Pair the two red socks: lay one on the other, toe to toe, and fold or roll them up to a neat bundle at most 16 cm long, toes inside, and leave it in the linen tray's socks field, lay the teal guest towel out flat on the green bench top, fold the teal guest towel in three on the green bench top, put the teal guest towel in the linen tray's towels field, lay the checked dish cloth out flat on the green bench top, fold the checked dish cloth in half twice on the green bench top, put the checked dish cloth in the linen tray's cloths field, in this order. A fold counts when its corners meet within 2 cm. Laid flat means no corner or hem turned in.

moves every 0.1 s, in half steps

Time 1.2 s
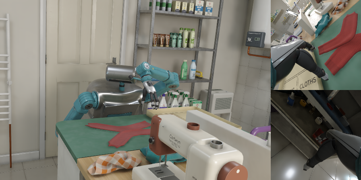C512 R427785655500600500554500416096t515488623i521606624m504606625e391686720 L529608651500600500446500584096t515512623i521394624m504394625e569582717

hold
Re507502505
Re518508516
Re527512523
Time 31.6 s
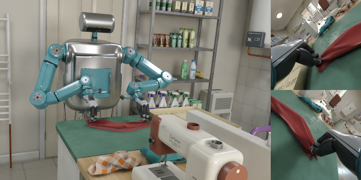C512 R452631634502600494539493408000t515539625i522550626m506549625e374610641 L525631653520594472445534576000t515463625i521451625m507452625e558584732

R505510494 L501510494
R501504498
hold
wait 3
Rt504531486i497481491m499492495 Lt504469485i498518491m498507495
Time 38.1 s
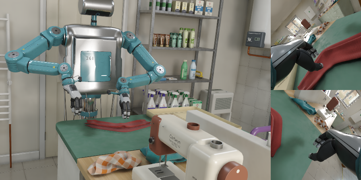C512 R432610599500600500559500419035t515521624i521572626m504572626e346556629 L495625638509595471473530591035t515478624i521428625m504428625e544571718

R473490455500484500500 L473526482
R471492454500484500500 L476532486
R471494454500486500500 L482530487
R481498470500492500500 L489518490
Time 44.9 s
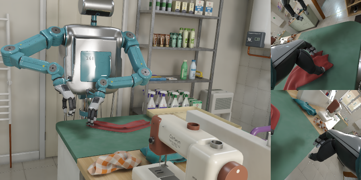C512 R426608590500600500568500426035t515522624i521572626m504572626e340548629 L451634634500600500515500599064t515492624i521414625m504413625e520574692

hold
hold
L500500500
L500504500
L500506500
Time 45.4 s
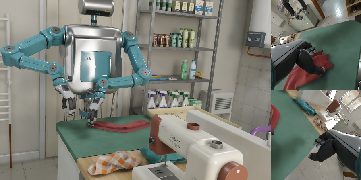C512 R426608590500600500568500426035t515521624i521572626m504572626e340548629 L452634634500600500515500599064t515492624i521414625m504413625e520574693

L500506500
L500506500
L500508500
L500508500
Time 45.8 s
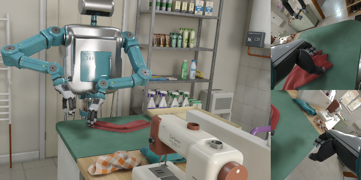C512 R426608590500600500568500426035t515522624i521572626m504572626e340548629 L452635634500600500515500599064t515493624i521414625m504414624e519574693

L499508502m500500501
L499508502
Lt500500501i500499501
hold
Lt501499501
Lm500499501
Lt501496500i500502500m500505501
L501508503
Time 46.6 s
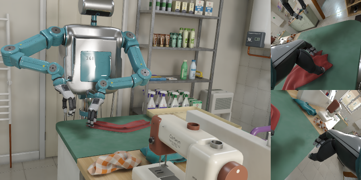C512 R426608590500600500568500426035t515521624i521572626m504572626e340548629 L451635634500600500515500599063t515492625i521414626m504415625e519574693

Lm500505500
L501506503t500496500i500503500m500505500
Lt500496500m500505500
Lt500496500i500503499m500505500
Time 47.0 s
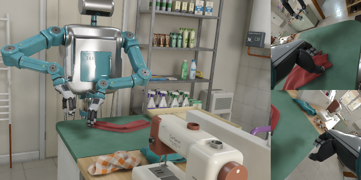C512 R426608590500600500568500426035t515521624i521572626m504572626e340548629 L451635634500600500515500599055t515489625i521417626m504420625e519574693

Lt500496500i500503499m500505500
Lt500496500i500504500m500505500
Lt500496500i500505500m500505500
Lt500496500i500505500m500505500
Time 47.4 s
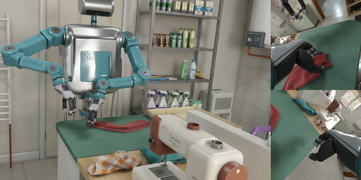C512 R426608590500600500568500426035t515522624i521572626m504572626e340548629 L451635634500600500515500599048t515487625i521422625m504426625e519574693

Lt500495500i500505500m500504500
L502506501i500505500m500504500
Lt501495500i500505500m500504501
Lt501495500i500505500m500504501
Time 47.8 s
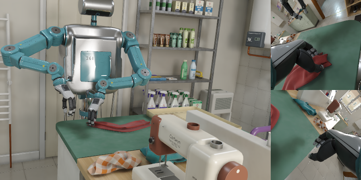C512 R426608590500600500568500426035t515521624i521572626m504572626e340548629 L451635634500600500515500599039t515484625i521428625m504431625e519574693

Lt501494500i500505500m500504500
Lt500494500i500505500m500505500
Lt500494500i500505500m500505500
Lt500494500i500505500m500504500
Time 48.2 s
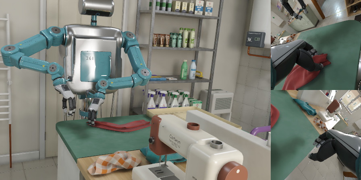C512 R426608590500600500568500426035t515522624i521572626m504572626e340548629 L451635634500600500515500599029t515479625i521434625m504436625e519574693

Lt500493500i501505500m500505500
Lt501493499i501505500m500504500
Lt501493499i500505500m500504500
Lt501493499i500505500m500504500
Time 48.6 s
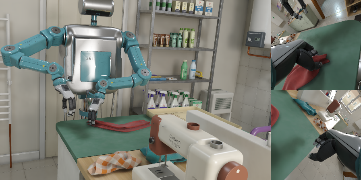C512 R426608590500600500568500426035t515521624i521572626m504572626e340548629 L451635634500600500515500599018t515473624i521440626m504441625e519574693

Lt500495500i500505500m500504500
Li500505500m500504501
Lt500496501i500506500m500504501
L501508503t500495500i500506500m500504500
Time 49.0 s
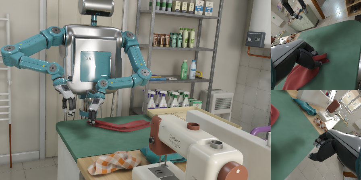C512 R426608590500600500568500426035t515521624i521572626m504572626e340548629 L451635634500600500515500599009t515470625i521445626m504446625e519574693

Lt500494500i500506499m500505500
L502508501t500492499i500507498m500505500
Lt501497499m500505500
L502506501t501491498m500502499
Lt502478493i498512495m501505497
Lt504467487i497519491m501509495
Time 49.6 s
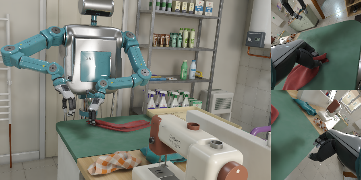C512 R426608590500600500568500426035t515522624i521572626m504572626e340548629 L451635634500600500515500599003t515468625i522450625m504450625e519574693

Lt504464484i497522489m501511494
hold
Li497522489
Lt505464483m503511494
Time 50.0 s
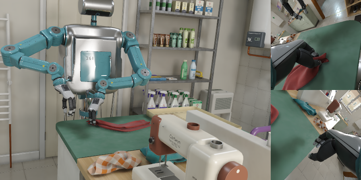C512 R426608590500600500568500426035t515522624i521572626m504572626e340548629 L451635634500600500515500599001t514466625i521450625m502451625e519574693

Li497523488
hold
hold
hold
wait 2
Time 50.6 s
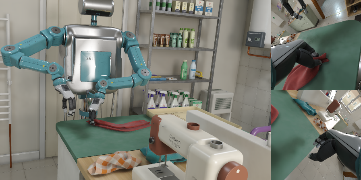C512 R426608590500600500568500426035t515521624i521572626m504572626e340548629 L451635634500600500515500599001t515467625i522450625m507450625e519574693

L504494500501500498500
L510482498
L511472496
L513468497499498502500
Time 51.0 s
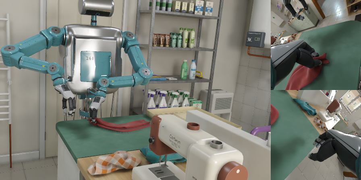C512 R426608590500600500568500426035t515522624i521572626m504572626e340548629 L453632633500600500515500599001t515467625i522451625m507450625e521573692

L515468496501496507500
L520468496502494514500
L523464494500492518500
L528462494502492519500
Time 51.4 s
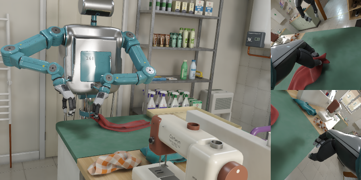C512 R426608590500600500568500426035t515521624i521572626m504572626e340548629 L457624632492600501511500599001t515467625i522451625m507450625e527571694

L530464495502492519500
L532468498502492519500e539482520
L534470499500492518500
L536470496501490516500
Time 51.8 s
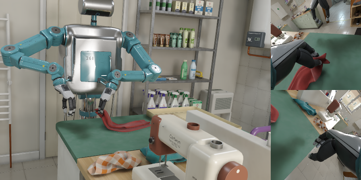C512 R426608590500600500568500426035t515522624i521572626m504572626e340548629 L463617632478598501505500600001t515467625i522451625m507450625e535567699

L534474495501488516500
L534476495498488517500
L538478496498488517500
L540480496499488515500
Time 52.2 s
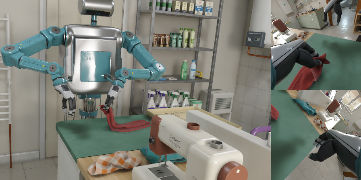C512 R426608590500600500568500426035t515521624i521572626m504572626e340548629 L469612630468595498497501600001t515467625i522451625m507450626e541566704

L540482496501488516500
L539484497501488516500
L540488500498488517500
L542494501496488516500
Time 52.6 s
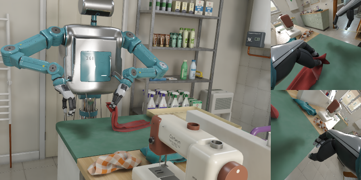C512 R426608590500600500568500426035t515521624i521572626m504572626e340548629 L478607630455589494487500599001t515466625i522451625m507450626e547564711

L542496501496486516500
L544496502495486515500e520492537
L543496504495486515500
L542496505496486516500
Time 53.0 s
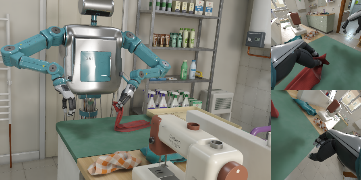C512 R426608590500600500568500426035t515522624i521572626m504572626e340548629 L487606630446583486477501597001t514466625i522451625m507450626e551563719

L541498507496486516500
L538500513496486516500
L535502515495486515500
L533508519494486513500
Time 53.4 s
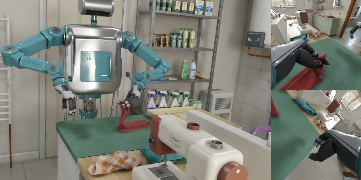C512 R426608590500600500568500426035t515521624i521572626m504572626e340548629 L495606631438576478467500594001t514466625i522451625m507450626e553562728

L533514523494486513500
L535518524494486513500
L534522526494486513500m498513493
L532524525494486513500
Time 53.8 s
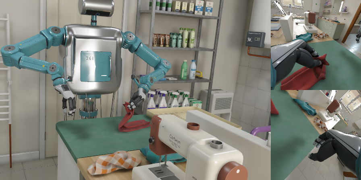C512 R426608590500600500568500426035t515522624i521572626m504572626e340548629 L503609636434569468457501590001t514466625i522451625m506449626e553563739

L533526523494486513500
L531526522494486513500
L529526521495488511500
L526526520496490509500t506464484
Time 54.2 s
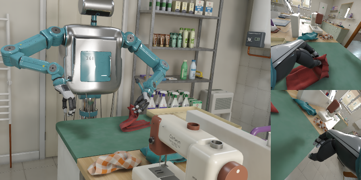C512 R426608590500600500568500426035t515522624i521572626m504572626e340548629 L509614641432561459448500586001t513466625i522451625m502450626e551566747

L524526519495492506500
L525528517495492506500
L522532518494492508500
L521536520496492509500
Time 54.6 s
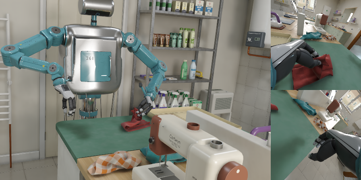C512 R426608590500600500568500426035t515522624i521572626m504572626e340548629 L515620644431555453444501583000t513466625i522451625m501450626e548568753

L521538520496492509500
L521536517495492506500
L514522512496494503500
hold
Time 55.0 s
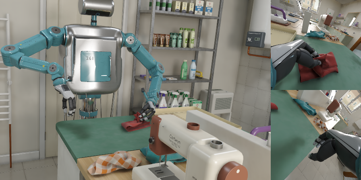C512 R426608590500600500568500426035t515522624i521572626m504572626e340548629 L519627648432550447439500579000t513466625i522451625m501450626e545571756

L500502500
hold
hold
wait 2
L499504497
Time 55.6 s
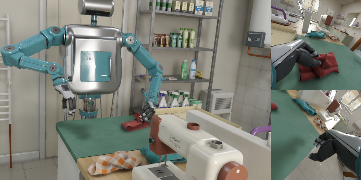C512 R426608590500600500568500426035t515522624i521572626m504572626e340548629 L519627648432551447439500579000t513466625i522451625m501450626e545572756

L496510496
L494512495
L494512495
L496508496
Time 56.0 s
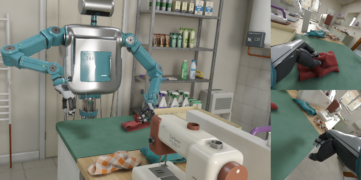C512 R426608590500600500568500426035t515522624i521572626m504572626e340548629 L518629647432551447439500579000t513466625i522451625m501450626e543573755

hold
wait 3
Lt505475490i498513494m503505496
Lt503499499i500488502m501488500
Lt502517500i500472502m500476500
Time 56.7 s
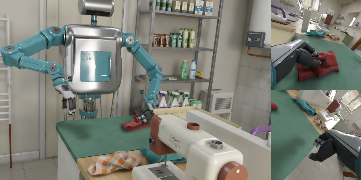C512 R426608590500600500568500426035t515522624i521572626m504572626e340548629 L517629646432551447439500579002t514465625i525449626m503447626e543574754

Lt501522500i498473501m501473500
Lt500522500i497480499m502481500
Lt500510499i498491497m502490499
Li499496499
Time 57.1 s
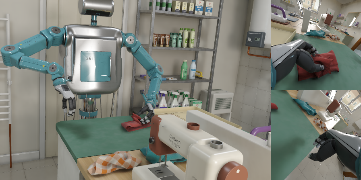C512 R426608590500600500568500426035t515522624i521572626m504572626e340548629 L517630646432551447439500579049t515486624i521422626m504421625e543574754

Lm500499500
hold
hold
hold
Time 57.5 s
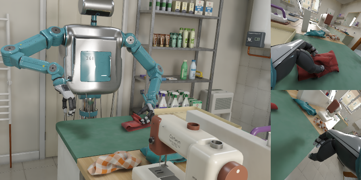C512 R426608590500600500568500426035t515521624i521572626m504572626e340548629 L517630646432551447439500579051t515486624i521420626m504420625e543574754

L504484504504500497500
L512468508505500494500
L516464513506500492500
L518468513509500491500
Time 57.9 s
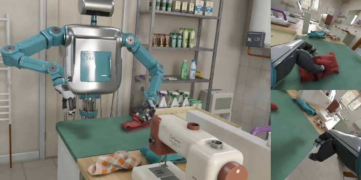C512 R426608590500600500568500426035t515521624i521572626m504572626e340548629 L520624648434555449439500579051t515486624i521420626m504420625e546570757

L518468513512500486500
L518466513517502479500
L518468513519502476500e533454501
L518470513519500476500
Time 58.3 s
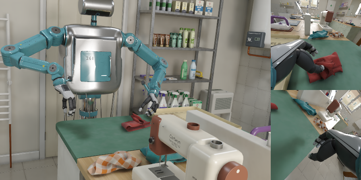C512 R426608590500600500568500426035t515522624i521572626m504572626e340548629 L524618651442569456439500580051t515486624i521420626m504420625e552562759

L518470513519500476500
L518472513518500478500
L511484510512500486500
hold
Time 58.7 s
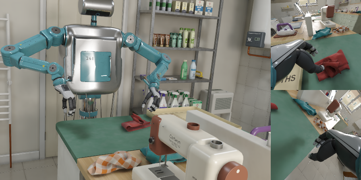C512 R426608590500600500568500426035t515521624i521572626m504572626e340548629 L528613654454582465439500579051t515486624i521420626m504420625e556555758

L500500500
hold
L500500500501502498500t500497501i500503500m500503500
L502500501502512492500t500491501i500509500m500509500
L504498502503522486500t500488501i500513500m500512500
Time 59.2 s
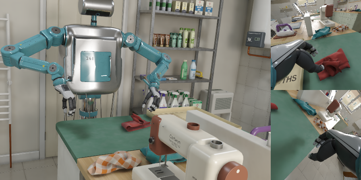C512 R426608590500600500568500426035t515522624i521572626m504572626e340548629 L528613654455583466440500580049t515485624i521422626m504422625e556554757

L506498501502526483500t500488500i500513500m500512500
L505500503503528481500t500495500i500507500m500506500
L504500502504528482500t500495500i500504500m500504500
L502500501504528482500t500494498i500505498m500502499
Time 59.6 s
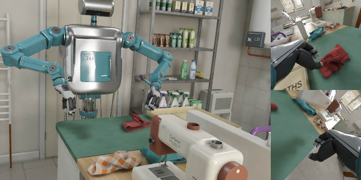C512 R426608590500600500568500426035t515522624i521572626m504572626e340548629 L529613655461589478460506592024t515474625i521435626m504434626e559550755

L503502499503528481500t500498500i500501500m500501500
L503502499503528481500t500499500
L500502500504526482500
L498504499504526482500i500499500
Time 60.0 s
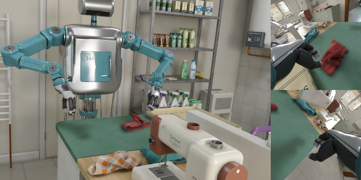C512 R426608590500600500568500426035t515522624i521572626m504572626e340548629 L530614655470595487481508598020t515471625i521436626m504435625e560548752

L498506499504528482500
L500504500503528481500
L498504499503528481500
L498506499504528482500
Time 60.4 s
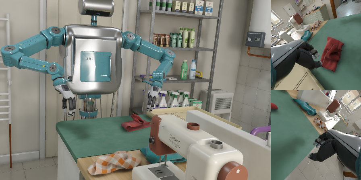C512 R426608590500600500568500426035t515522624i521572626m504572626e340548629 L530615656480598493499507600020t515471625i521436626m504435626e561547748

L497506501504528482500
L497506501503526481500
L496506500503526481500
L496506500504528482500
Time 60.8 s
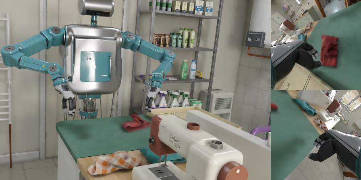C512 R426608590500600500568500426035t515521624i521572626m504572626e340548629 L530617656495600499523502597020t515471625i521436626m504435626e561547745

L496508498504530488500
L498510499502532496500e504492482
L496514498500532500500
L495516497499532502500
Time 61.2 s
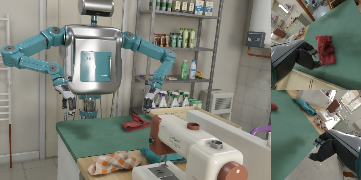C512 R426608590500600500568500426035t515521624i521572626m504572626e340549629 L530619656500600500545500589020t515471625i521436626m504435626e562547741

L493518496499532502500
L493520496498532499500
L492522498498534499500
L492524498500534500500
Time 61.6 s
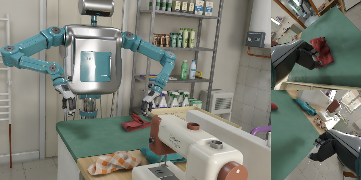C512 R426608590500600500568500426035t515521624i521572626m504572626e340549629 L528623655500600500565500576020t515471625i521436626m504435626e561549736

L491526496500532500500
L489526495500530500500
L493516496500520500500
hold
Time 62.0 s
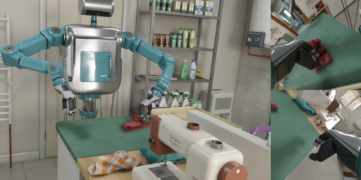C512 R426608590500600500568500426035t515522624i521572626m504572626e340549629 L526628654499600500579501562020t515471625i521436626m504435626e559553731

hold
hold
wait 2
L502500501
hold
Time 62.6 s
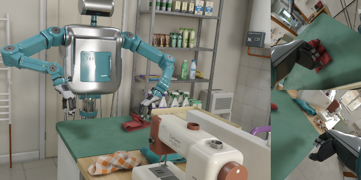C512 R426608590500600500568500426035t515522624i521572626m504572626e340549629 L526628654500600500579501561020t515471625i521436626m504435626e559553731

hold
hold
L500512500501500498500
L502524501
L500528500
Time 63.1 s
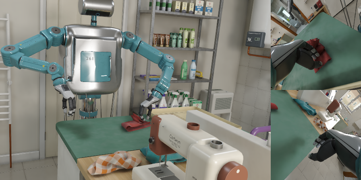C512 R426608590500600500568500426035t515522624i521572626m504572626e340549629 L526631654500600500580500561020t515471625i521436626m504435626e558554731

L500524500500498500500
L500516500
hold
hold
